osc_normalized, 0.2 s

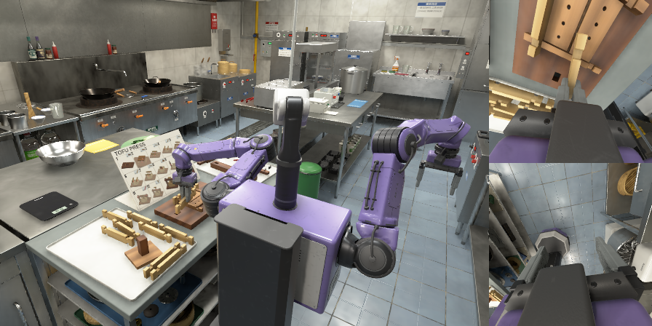R 528 -363 298, 0 0 -100, 0 -100 0, 94. L 232 540 101, -1 0 -100, 25 -97 -1, 11. Base. Camera -628 -271 805, 78 47 -42, 52 -85 2

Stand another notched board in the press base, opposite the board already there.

[0.000, 0.000, 0.000, 0.000, 0.000, 0.000, -1.00, 0.237, -0.087, -0.005, 0.002, -0.004, -0.162, 1.00, 0.000, 0.000, 0.000]
